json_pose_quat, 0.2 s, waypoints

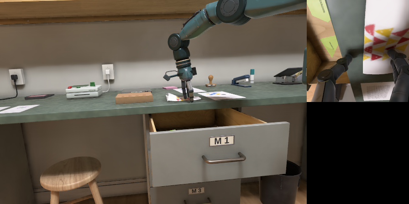R 531 320 204, -2 -18 -98, 100 -4 -1, 59, tips 0 -16 126, 10 54 123, -10 61 123. Camera -228 532 336, 98 -8 -18, -9 -99 -5
{"arm": {"position": [0.531, 0.320, 0.204], "rotation": [0.057, 0.716, 0.692, -0.070], "gripper": 0.059, "thumb": [0.000, -0.016, 0.126], "index": [0.010, 0.054, 0.123], "middle": [-0.010, 0.061, 0.123]}}

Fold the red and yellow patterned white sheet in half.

{"arm": {"position": [0.531, 0.320, 0.202], "rotation": [0.058, 0.716, 0.692, -0.070], "gripper": 0.063, "thumb": [0.000, -0.019, 0.127], "index": [0.010, 0.053, 0.123], "middle": [-0.010, 0.065, 0.122]}}
